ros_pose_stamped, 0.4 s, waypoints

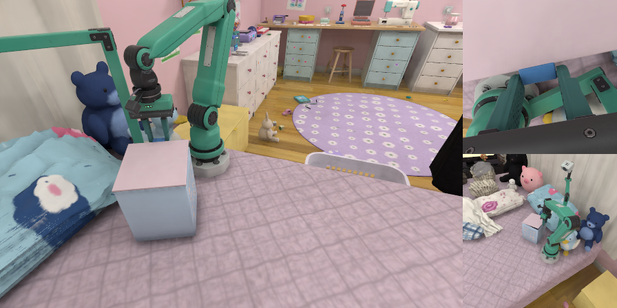R 104 -166 233, 0 0 -100, -30 -95 0, 36. Camera 719 -189 583, -75 30 -59, 39 92 -3
pose: {position: {x: 0.1039, y: -0.1664, z: 0.2326}, orientation: {x: 0.988, y: -0.153, z: 0.001, w: 0.001}}
gripper: {position: 0.0360}

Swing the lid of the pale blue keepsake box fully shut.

pose: {position: {x: 0.1017, y: -0.1664, z: 0.2180}, orientation: {x: 0.988, y: -0.153, z: 0.001, w: 0.001}}
gripper: {position: 0.0336}
